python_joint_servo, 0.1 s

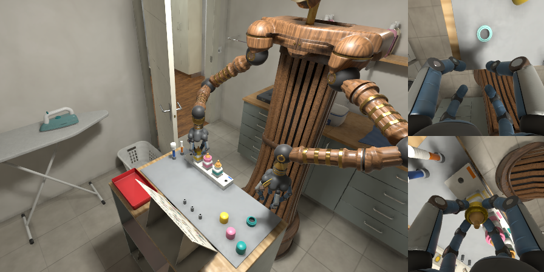R joints 88 52 -114 124 -134 94 122, 460 -324 127, 0 0 -100, -19 98 0, 48, tips 0 -33 178, 34 -3 179, 3 34 178, -32 3 179. L joints 58 83 -123 128 -117 70 28, 468 235 167, 0 0 -100, 66 -75 0, 65, tips 0 42 179, 42 0 179, 0 -42 179, -42 0 179. Torso joints 565. Base. Camera 1235 554 1058, -56 -60 -57, -74 67 2
right.servo_j([1.529, 0.911, -1.983, 2.163, -2.331, 1.648, 2.127])
right.gripper.move(0.048)
right.move_thumb(0.000, -0.033, 0.178)
right.move_index(0.034, -0.003, 0.179)
right.move_middle(0.003, 0.034, 0.178)
right.move_ring(-0.032, 0.003, 0.179)
left.servo_j([1.012, 1.442, -2.147, 2.225, -2.048, 1.214, 0.489])
left.gripper.move(0.065)
left.move_thumb(0.000, 0.042, 0.179)
left.move_index(0.042, 0.000, 0.179)
left.move_middle(0.000, -0.042, 0.179)
left.move_ring(-0.042, 0.000, 0.179)
torso.move(0.565)
base.move(0.000, 0.000, 0.000)

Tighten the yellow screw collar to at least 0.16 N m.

right.servo_j([1.519, 0.927, -1.969, 2.181, -2.311, 1.659, 2.109])
right.gripper.move(0.049)
right.move_thumb(0.000, -0.035, 0.177)
right.move_index(0.035, -0.002, 0.179)
right.move_middle(0.003, 0.035, 0.177)
right.move_ring(-0.034, 0.002, 0.178)
left.servo_j([0.956, 1.392, -2.159, 2.117, -2.063, 1.186, 0.462])
left.move_thumb(0.000, 0.041, 0.179)
base.move(0.000, 0.000, 0.001)
